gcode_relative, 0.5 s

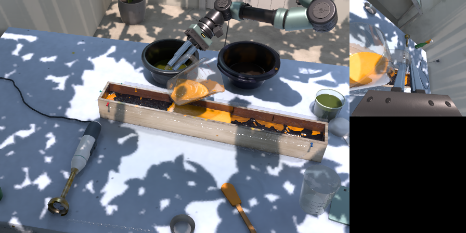R 383 -251 264, 70 -54 -47, -5 -69 72, 10. Camera 1489 -66 1143, -70 -11 -70, -17 98 1

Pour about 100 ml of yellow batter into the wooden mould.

G91 G1 X11.0 Y-14.1 Z2.1 A12.2 B-0.9 C-1.5 S0.0
